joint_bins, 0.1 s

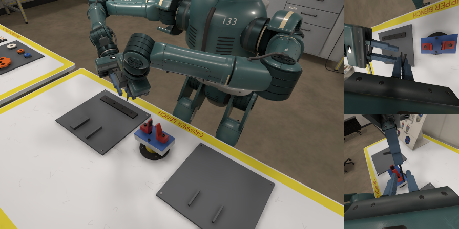R joints 80 71 -83 125 -72 32 -25, 432 -118 1012, 34 80 -50, 92 -39 0, 25. L joints 99 13 -89 80 -60 75 41, 449 -80 1033, -19 -46 -87, 34 80 -50, 4. Torso joints 360. Base. Camera 825 345 1459, -60 -42 -68, -59 80 3

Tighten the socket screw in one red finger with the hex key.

126 138 132 130 140 132 116 59 128 128 128 128 128 128 128 1 128 128 128 128
